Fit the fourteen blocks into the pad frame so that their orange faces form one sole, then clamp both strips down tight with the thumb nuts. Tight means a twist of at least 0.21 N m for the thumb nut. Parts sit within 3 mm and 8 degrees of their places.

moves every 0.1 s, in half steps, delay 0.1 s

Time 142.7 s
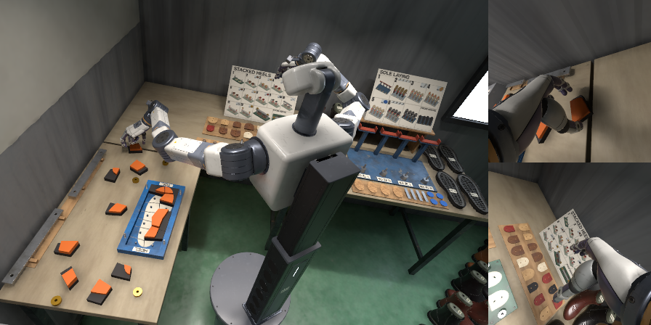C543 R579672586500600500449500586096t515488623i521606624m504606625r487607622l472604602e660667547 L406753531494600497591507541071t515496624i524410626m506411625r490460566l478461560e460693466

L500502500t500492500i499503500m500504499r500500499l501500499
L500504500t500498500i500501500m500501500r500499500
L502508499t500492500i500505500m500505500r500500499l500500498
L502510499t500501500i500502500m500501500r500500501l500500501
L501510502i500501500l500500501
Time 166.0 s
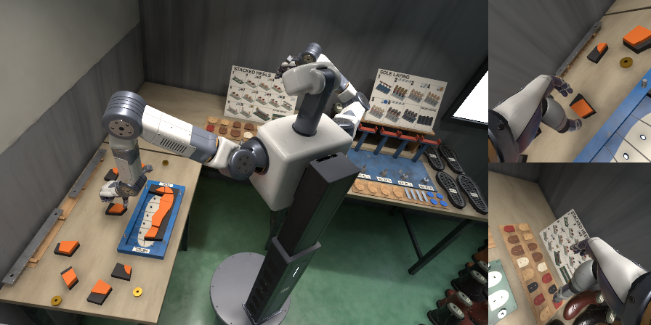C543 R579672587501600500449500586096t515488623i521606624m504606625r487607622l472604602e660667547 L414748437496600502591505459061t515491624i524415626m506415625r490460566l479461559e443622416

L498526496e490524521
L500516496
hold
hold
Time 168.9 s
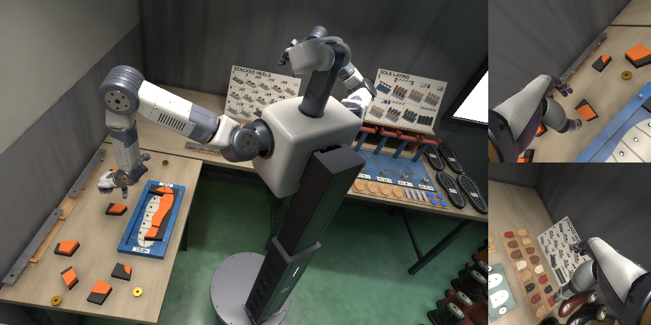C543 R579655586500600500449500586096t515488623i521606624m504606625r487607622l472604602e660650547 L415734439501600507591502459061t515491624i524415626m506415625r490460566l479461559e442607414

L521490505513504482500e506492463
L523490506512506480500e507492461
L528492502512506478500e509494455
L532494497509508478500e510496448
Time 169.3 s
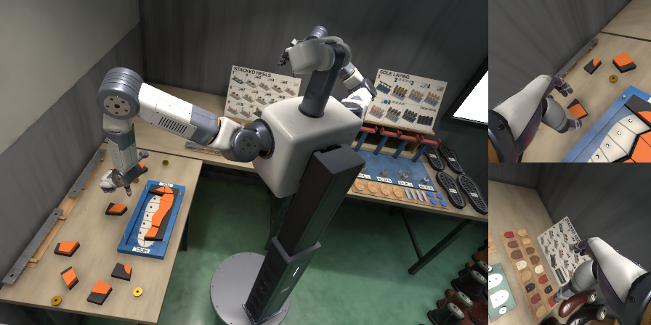C543 R579655586500600500449500586096t515488623i521606624m504606625r487607622l472604602e660650547 L420733440515598516589494456061t515491624i524415626m506415625r490460566l479461559e444605406

L536496491506508477500e510500445
L537498485503508476500e511504443
L539504480502506477500
L537508477495506478500e511514443
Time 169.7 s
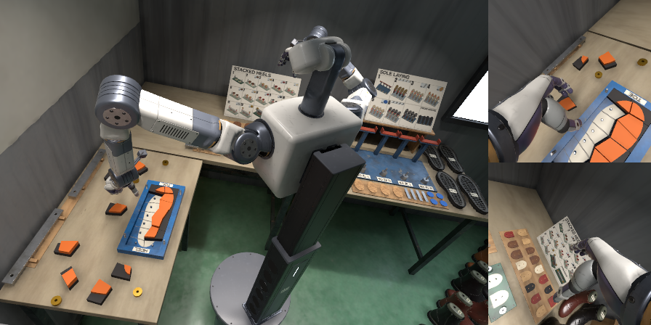C543 R579655586500600500449500586096t515488623i521606624m504606625r487607622l472604602e660650547 L428732438531593518585481451061t515491624i524415626m506415625r490460566l479461559e446606394

L536514473493506481500
L530518471490506485500
L526522471487506488500e510526450
L516524469483504493500e509528455
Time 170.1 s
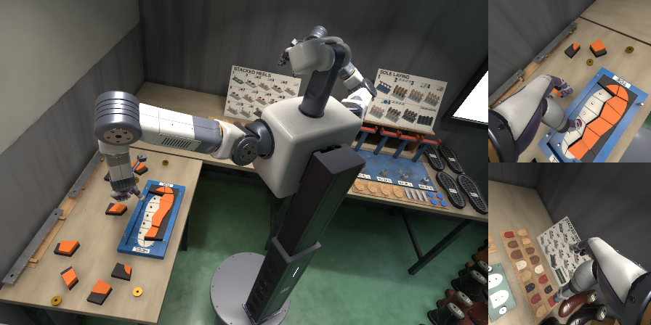C543 R579655586500600500449500586096t515488623i521606624m504606625r487607622l472604602e660650547 L436735432543589512580468449061t515491624i524415626m506415625r490460566l479461559e448610383

L506526472482502500500
L497526477483502506500e506536463
L487526484485500510500
L478526488485500514500
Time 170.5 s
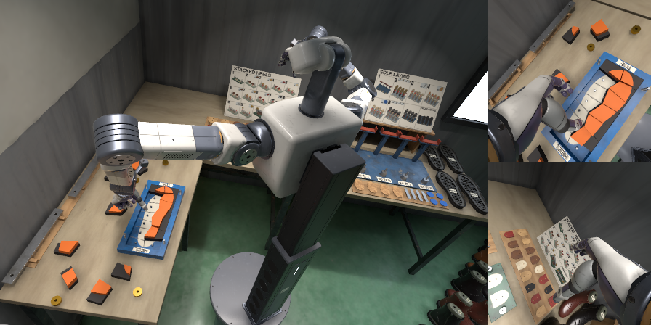C543 R579654586500600500449500586096t515488623i521606624m504606625r487607622l472604602e660649547 L437740426543590500579463452061t515491624i524415626m506415625r490460566l479461559e449617376

L472522498489498519500
L466516504491496522500
L461512511495496525500
L458506519498496528500
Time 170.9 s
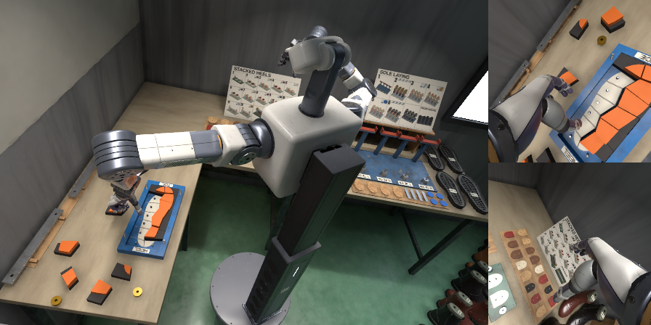C543 R579655586500600500449500586096t515488623i521606624m504606625r487607622l472604602e660649547 L430744426530595494585470457061t515491624i524415626m506415625r490460566l479461559e450625372

L459502525500496527500
L461498529502496526500
L463494528506496524500
L467490528507498523500
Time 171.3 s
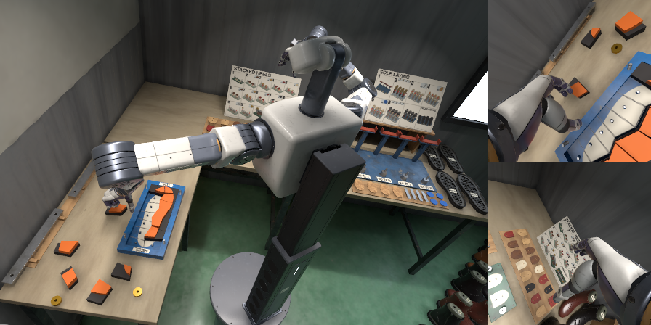C543 R579655586500600500449500586096t515488623i521606624m504606625r487607622l472604602e660649547 L421745431512599496590487459061t515491624i524415626m506415625r490460566l479461559e449630372

L471490526505498520500e500520496
L478490522506498517500
L482492518506498512500
L488494511504498507500
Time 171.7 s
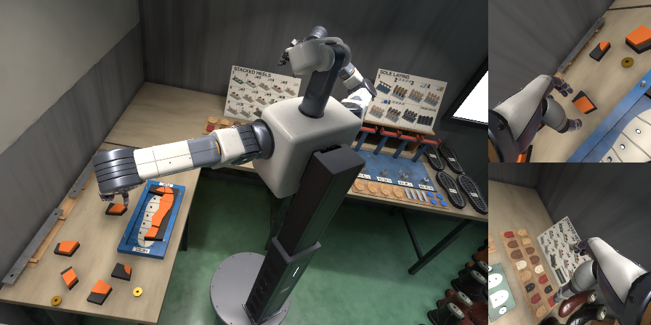C543 R579655586500600500449500586096t515488623i521606624m504606625r487607622l472604602e660650547 L415743436499600501592501460061t515491624i524415626m506415625r490460566l479461559e449633372

L494498505502500504500
L499498503
hold
hold
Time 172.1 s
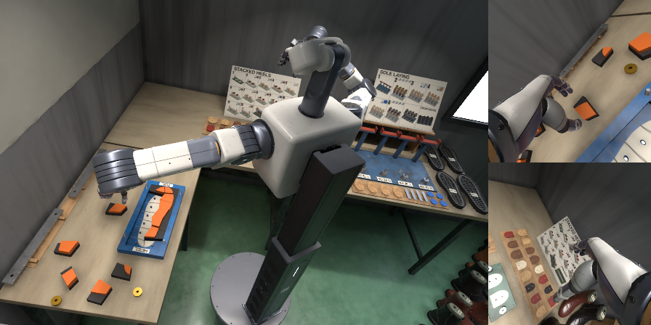C543 R579655586500600500449500586096t515488623i521606624m504606625r487607622l472604602e660650547 L413742438497600502592504460061t515491624i524415626m506415625r490460566l479461559e448634372

hold
L500506500
L499514498
L500526500
L500534500
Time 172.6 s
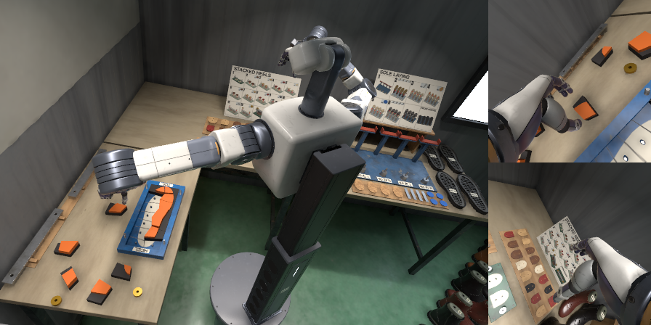C543 R579655586500600500449500586096t515488623i521606624m504606625r487607622l472604602e660650547 L413744437497600502592504460061t515491624i524415626m506415625r490460566l479461559e448636373

L500540500
L498540501
L500530500
L502520499
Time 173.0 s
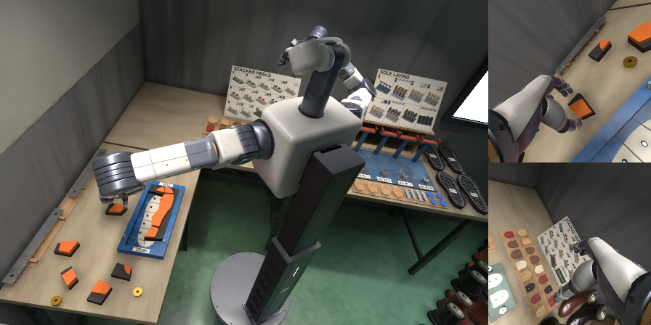C543 R579655586500600500449500586096t515488623i521606624m504606625r487607622l472604602e660650547 L413752438497600502592504460061t515491624i524415626m506415625r490460566l479461559e446641375

hold
hold
hold
Lt500497500i500501500m500501500
L500502500t501492500i500504500m500504500r500500498l500500499
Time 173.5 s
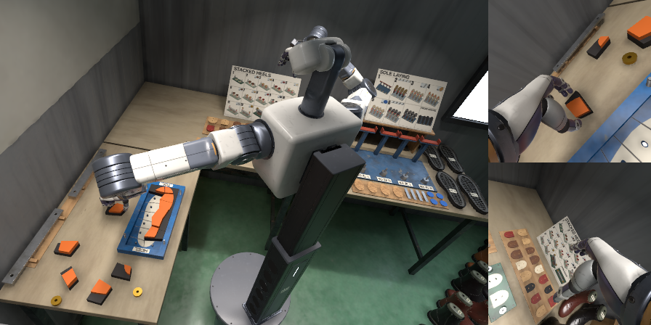C543 R579655586500600500449500586096t515488623i521606624m504606625r487607622l472604602e660650547 L414753437497600502592504460061t515491624i524415626m506415625r490460566l479461559e446642375

L500506500t500497500i500501500m500501500r499500500l501500500
L500508500t500492499i500505500m500505499r500500499l500500499
L500510500t500502500i500501500m500501500r500500501l500500501
L501510497t500503500
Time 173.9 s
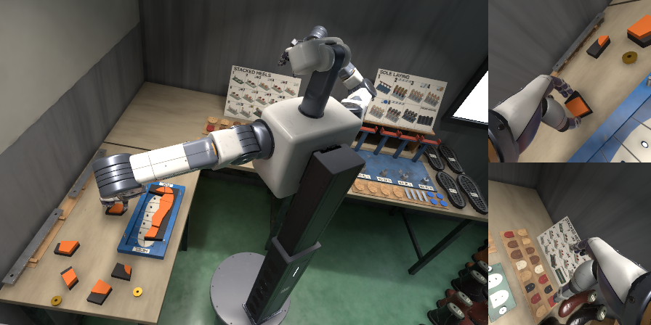C543 R579655586500600500449500586096t515488623i521606624m504606625r487607622l472604602e660650547 L413755437497600502592504460050t515484624i524419626m506419625r490460565l479461559e446643376

L501512497
L502512499
L501510502
L500510500
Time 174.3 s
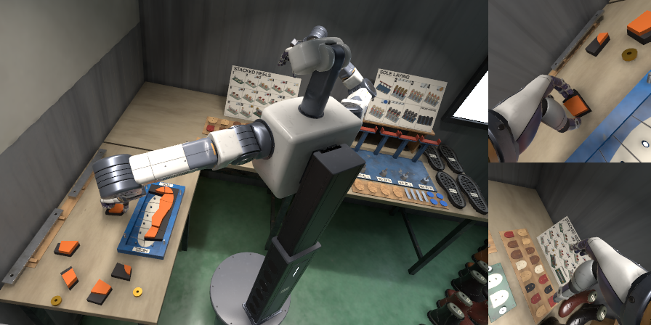C543 R579655586500600500449500586096t515488623i521606624m504606625r487607622l472604602e660650547 L414757437497600502592504460054t515488624i524419626m506419625r490460566l479461560e445644377

L500508500
L500506500
L500504500
hold
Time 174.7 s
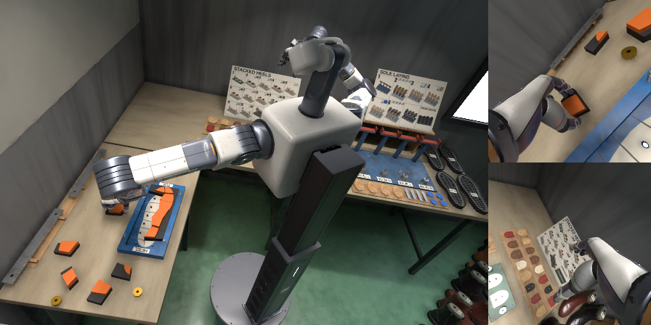C543 R579655586500600500449500586096t515488623i521606624m504606625r487607622l472604602e660650547 L414758437497600502592504460054t515488624i524419626m506418625r490460566l479461560e445645377

hold
Lt500495500i500505500m500505500
hold
Lt500495500i500505500m500505500
Lt500496500i500505500m500505500
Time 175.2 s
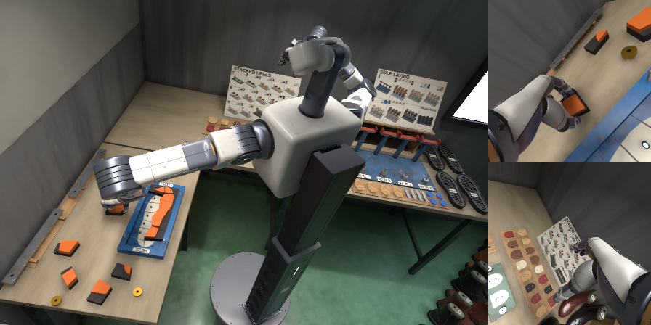C543 R579655586500600500449500586096t515488623i521606624m504606625r487607622l472604602e660650547 L414758437497600502592504460048t515485624i524422626m506422625r490460566l479461560e445645377

Lt500496500i500506500m500505500
Lt500496500i500501500m500501500
Lt500499500i500501500m500501500
Lt500494499i499504499m500504499r500500499l500500499
Lt501487498i499508499m500508498r500500497l501500497
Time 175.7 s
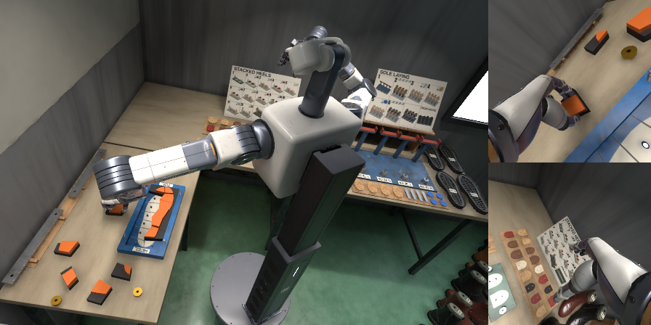C543 R579655586500600500449500586096t515488623i521606624m504606625r487607622l472604602e660650547 L414758437497600502592504460040t515481624i524426626m506425626r490460566l479461560e445645377

Lt501484496i499510498m500509497
Lt501484497r500500497l501499497
Lt501483497i499510498m499509498r500500497l501500497
Lr500500497l500500498
Lr500500497l500500498
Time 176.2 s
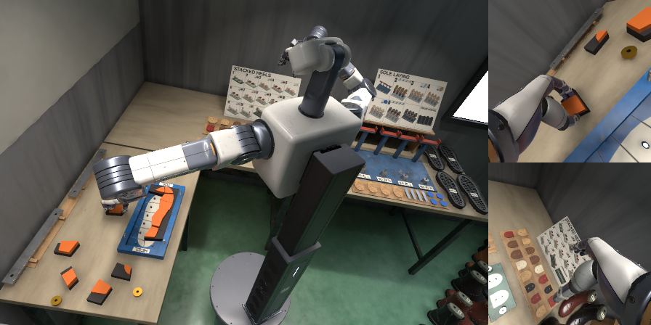C543 R579655586500600500449500586096t515488623i521606624m504606625r487607622l472604602e660650547 L414759437497600502592504460038t515480624i524427625m506426625r490460561l479461555e445645377

Lt501483496r500500497l500500498
hold
Lr500499498l500499498
hold
L500498500
L500494500r499499499l500499499
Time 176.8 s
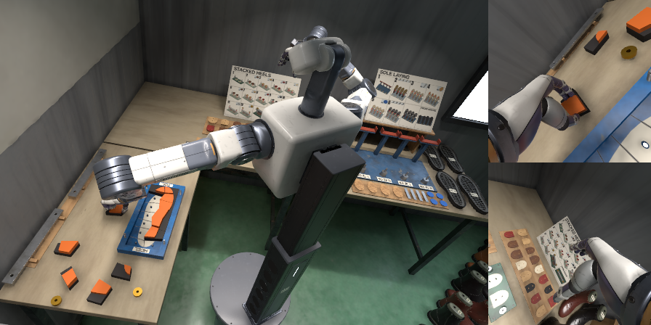C543 R579655586500600500449500586096t515488623i521606624m504606625r487607622l472604602e660650547 L414758437497600502592504460038t515480624i524427625m506426625r491459557l479460552e445645377

L500484500
L500472500
L500460500r500499499l500499500
L500450500
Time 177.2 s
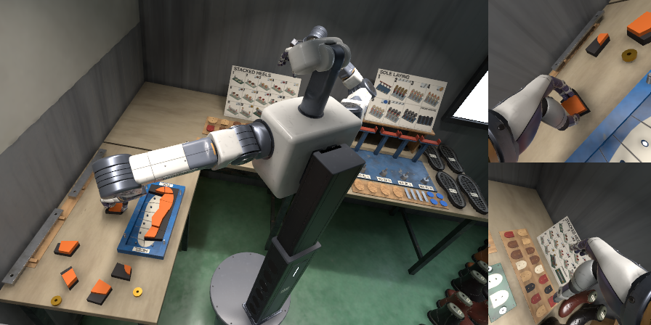C543 R579655586500600500449500586096t515488623i521606624m504606625r487607622l472604602e660650547 L414753437497600502592504460038t515480624i524427625m506427625r490458557l478459551e446642375

L507442505
L524442512
L543452523
L563472535
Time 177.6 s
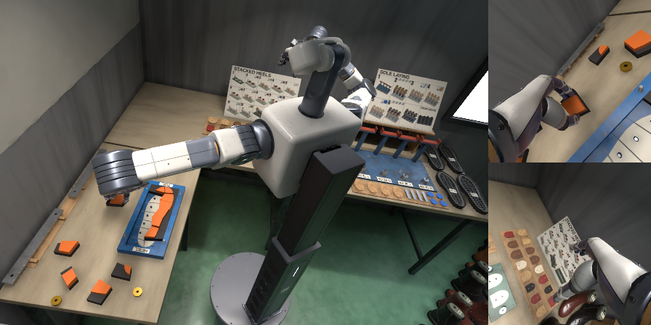C543 R579655586500600500449500586096t515488623i521606624m504606625r487607622l472604602e660650547 L418742439497600502592504460038t515480624i524427625m506427625r490458556l478458551e448634372

L576490544498500501500
L579500550
L576502549
L572502544
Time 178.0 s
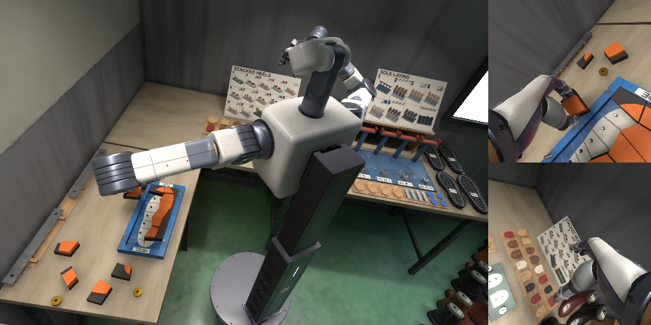C543 R579655586501600500449500586096t515488623i521606624m504606625r487607622l472604602e660650547 L434741449496600501592504460038t515480624i524427625m506427625r490458556l478458551e446641376

L566502538
L557504532
L542512526
L526522516
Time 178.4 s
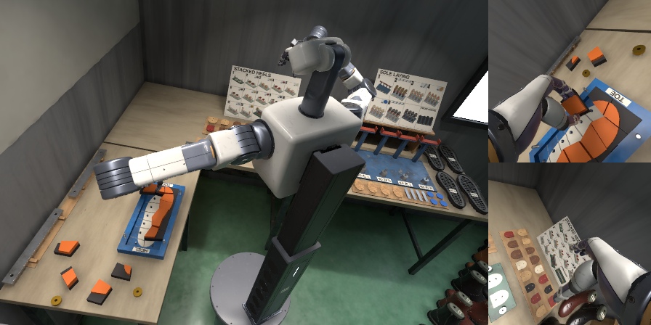C543 R579655586500600500449500586096t515488623i521606624m504606625r487607622l472604602e660650547 L446742456496600501592504460038t515480624i524427625m506427625r490458556l478458551e444650380

L513526507
L505520502e497512513
L502510499
hold
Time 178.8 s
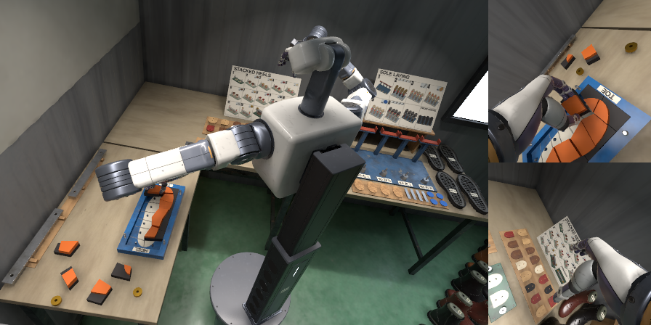C543 R579655586500600500449500586096t515488623i521606624m504606625r487607622l472604602e660649547 L447746457496600501592504460038t515480624i524427625m506427625r490458556l478458551e444654383

hold
L500500500
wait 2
L500502500
L500504500498502501500
L500506500
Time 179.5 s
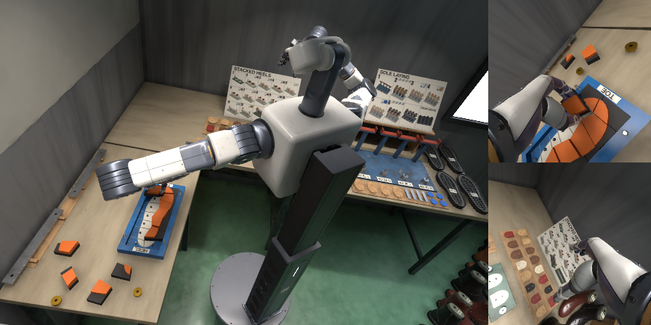C543 R579655586500600500449500586096t515488623i521606624m504606625r487607622l472604602e660649547 L447747457496600501592504460038t515480624i524427625m506427625r490458556l478458551e444654383

L500508500
L500510500
L500512500
L502512499
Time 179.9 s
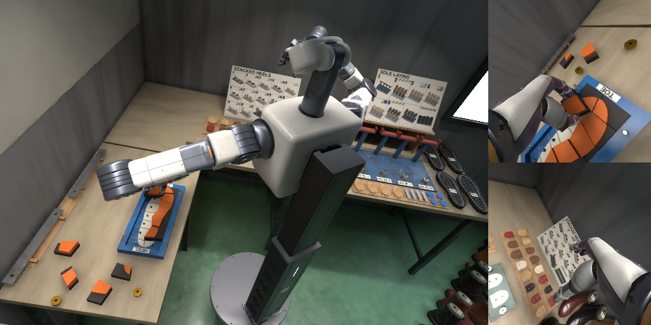C543 R579655586500600500449500586096t515488623i521606624m504606625r487607622l472604602e660649547 L447748457496600500591504459038t515480624i524427625m506427625r490458556l478458551e444655384

L503510501
L503508501
L503506501
L503506501
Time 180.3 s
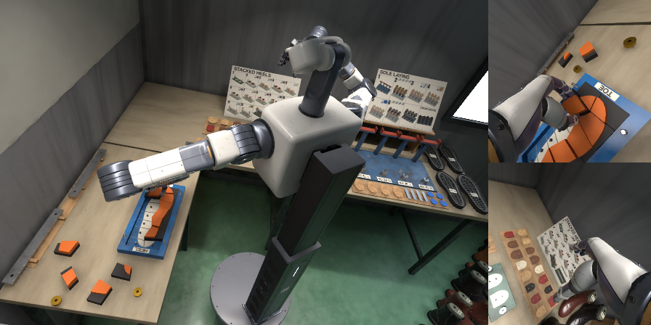C543 R579655586500600500449500586096t515488623i521606624m504606625r487607622l472604602e660649547 L448751457496600500591504460038t515480624i524427625m506427625r490458556l478458551e444657384

L502506499
L500506500
L500508500
L501508502
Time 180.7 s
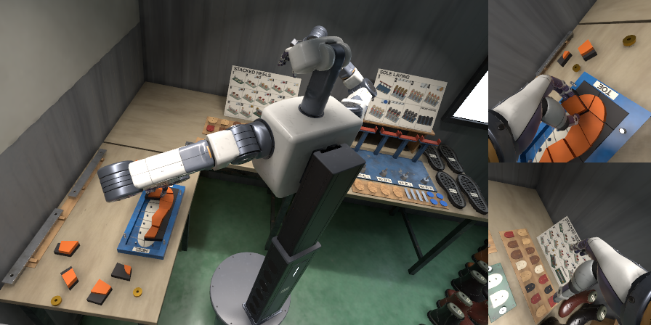C543 R579655586500600500449500586096t515488623i521606624m504606625r487607622l472604602e660649547 L448752457496600500591504460038t515480624i524427625m506427625r490458556l478458551e444658385

L500508500
L500506500
L500504500
L501502502
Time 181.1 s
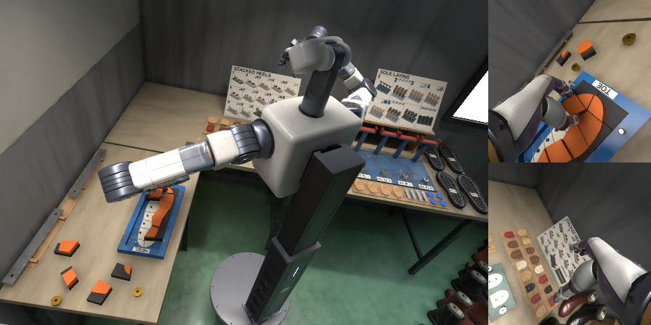C543 R579655586500600500449500586096t515488623i521606624m504606625r487607622l472604602e660649547 L448753457496600500591504459038t515480624i524428625m506427625r490458556l478458551e444659385

hold
L500502500
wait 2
Lt500491499i499505499m500504499
L500500500t499500500i500501500m500501500
Lt500502500i500498500m500498500
Lt500504500i500496500m500496500
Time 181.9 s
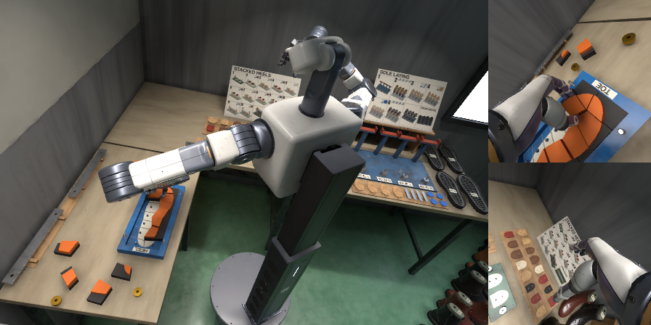C543 R579655586500600500449500586096t515488623i521606624m504606625r487607622l472604602e660650547 L448753457496600500591504460041t514481624i524426626m506425626r490458556l478458551e444659385

Lt500506500i500493500m500494500r500501502l500501501
Lt501506500r500501504l501502505
Lt501505500i500497500l500501503
Lt501503500r500501506l501502503
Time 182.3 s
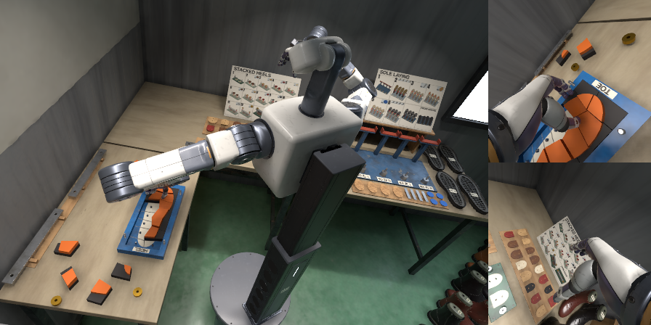C543 R579655586500600500449500586096t515488623i521606624m504606625r487607622l472604602e660649547 L448753457496600500591504459052t515487624i524420626m506420626r490459560l478460555e444659385

L500498500t500514500i500490500m501490500l501502503
L500492500t500524499i500482500m501482500r500501505
L498482501t500519499r500500502
L498472501t500505499r500500501l500500501
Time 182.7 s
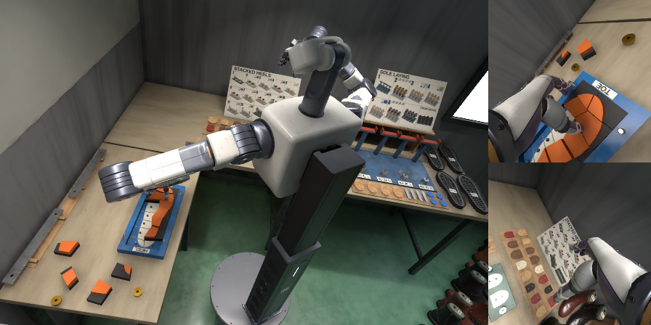C543 R579655586500600500449500586096t515488623i521606624m504606625r487607622l472604602e660649547 L448752457496600500591504459089t515508624i524404626m507404626r490460565l479462557e444658385

L492466511501502502500t500497500l500500501
L482466527r500500501l500500501
L468470543501504502500
L459476557501504502500l500499501
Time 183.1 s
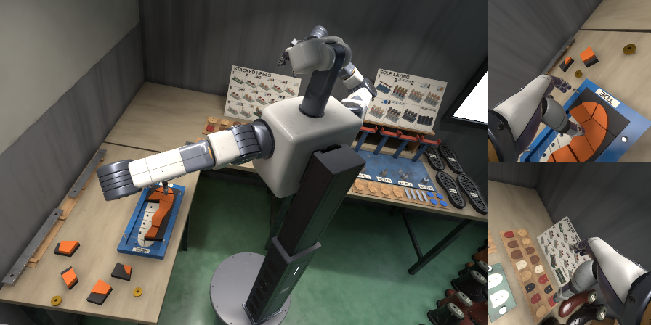C543 R579655586500600500449500586096t515488623i521606624m504606625r487607622l472604602e660649547 L445745462495600501591505458088t515505624i524402626m507402626r490460566l479462559e443655385

L453480566501506502500
L450482570502506504500
L449484571504506503500
L449484573504506503500e490514539
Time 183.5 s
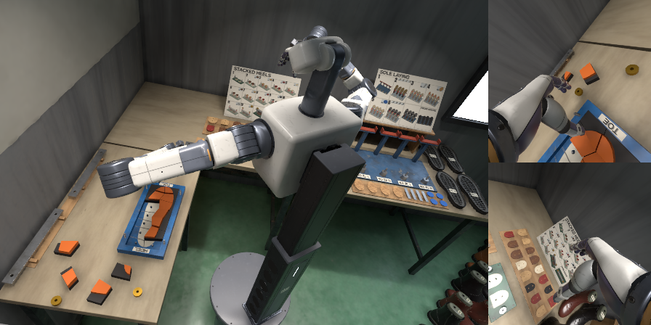C543 R579655586501600500449500586096t515488623i521606624m504606625r487607622l472604602e660649547 L434741476493600502589507454088t515505624i524402626m507402626r490460566l479461559e442659390

L451482572
L453480571502506504500
L458484564504506503500
L462484557504504503500
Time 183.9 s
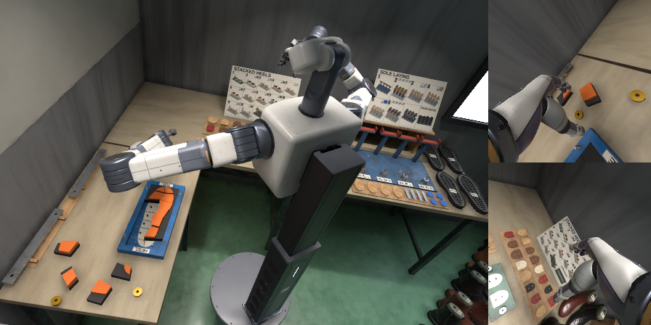C543 R579655586501600500449500586096t515488623i521606624m504606625r487607622l472604602e660650547 L425738490492600504587509451088t515505624i524402626m507402626r490460566l479461559e440662399

L465488547503504501500
L472488539
L482492527501502502500
L488494517
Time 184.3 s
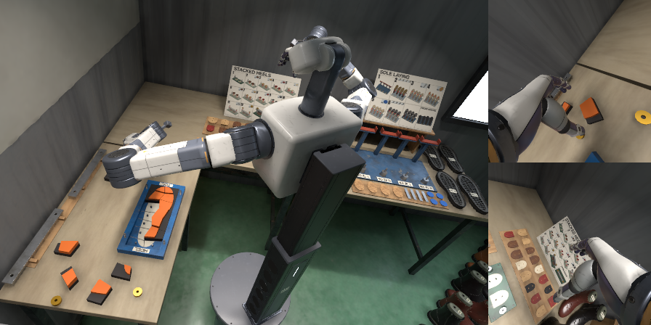C543 R579655586501600500449500586096t515488623i521606624m504606625r487607622l472604602e660650547 L419735499492600505586510449088t515505624i524402626m507402626r490460566l479461559e440664404

L495498507
L497500504
hold
L500500500
hold
